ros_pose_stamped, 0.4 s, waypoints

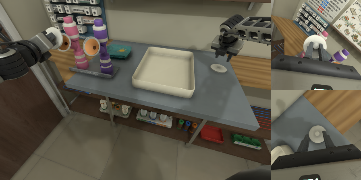R 504 -660 78, 21 -54 -82, -93 -37 1, 44. L 676 101 218, 95 -29 -6, -24 -88 41, 19. Base. Head -21 43. Camera 117 -30 393, 68 -26 -68, -36 -93 0
right_pose: {position: {x: 0.5038, y: -0.6600, z: 0.0784}, orientation: {x: 0.789, y: -0.535, z: 0.249, w: 0.172}}
right_gripper: {position: 0.0440}
left_pose: {position: {x: 0.6763, y: 0.1014, z: 0.2180}, orientation: {x: 0.727, y: 0.045, z: 0.642, w: 0.241}}
left_gripper: {position: 0.0186}
base: {forward: 0.0000, left: 0.0000, turn_left: 0.000}
head: {pan: -0.367, tilt: 0.749}

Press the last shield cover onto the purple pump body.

right_pose: {position: {x: 0.5048, y: -0.6626, z: 0.0727}, orientation: {x: 0.789, y: -0.535, z: 0.248, w: 0.172}}
left_pose: {position: {x: 0.6760, y: 0.1092, z: 0.2209}, orientation: {x: 0.727, y: 0.045, z: 0.642, w: 0.241}}
left_gripper: {position: 0.0000}
base: {forward: -0.0002, left: 0.0001, turn_left: 0.000}
